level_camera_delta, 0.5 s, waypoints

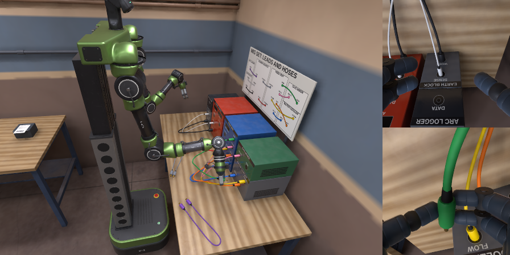R 216 898 786, 21 98 -2, 10 0 99, 10, tips 0 -14 128, 12 14 130, -12 13 130. L -8 769 1608, 35 94 1, -1 0 100, 60, tips 0 39 137, 12 -38 138, -12 -38 138. Base. Camera 1061, 2 56 83, 100 -4 0

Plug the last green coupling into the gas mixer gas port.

R562453534500458496490t500507497i500494497m500493497 L500500500500500500499t500499500i500501500m500501500 B500500500
